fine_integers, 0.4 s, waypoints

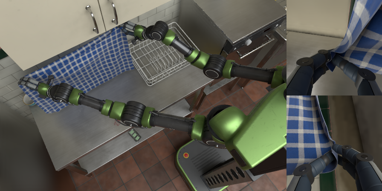R 831 283 1355, 81 59 3, -3 -2 100, 0, tips 0 -4 146, 12 5 147, -12 5 148. L 782 857 1352, 73 65 22, 17 15 -97, 0, tips 0 5 145, 12 -2 147, -12 -4 147. Camera 12 596 2360, 36 -19 -91, -51 -86 -3
83108,28306,135466,8247,16229,16797,0,0,-414,14568,1152,470,14744,-1151,474,14755,78186,85710,135187,-12605,5637,-7053,0,0,461,14544,1151,-227,14667,-1152,-404,14675

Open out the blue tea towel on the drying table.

83119,28284,135469,8252,16230,16793,0,0,1901,13222,1151,-1444,13727,-1152,-1447,13729,78169,85710,135210,-12600,5639,-7044,0,0,-1762,13232,1151,1470,13776,-1152,1385,13745
